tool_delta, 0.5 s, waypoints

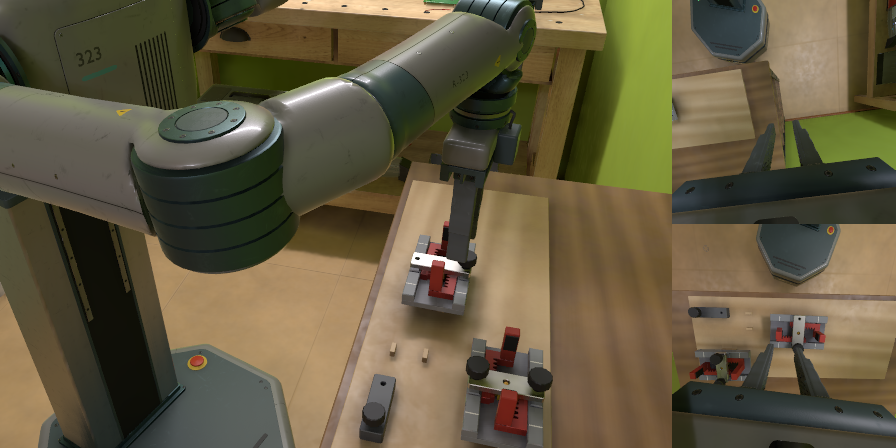R 152 476 620, 0 100 0, 37 0 93, 38. L 297 421 1022, 0 100 0, 25 0 97, 33. Base. Camera 608, 0 59 81, 100 1 0

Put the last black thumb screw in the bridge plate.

R513415496500500426500 L500500500 B500500500
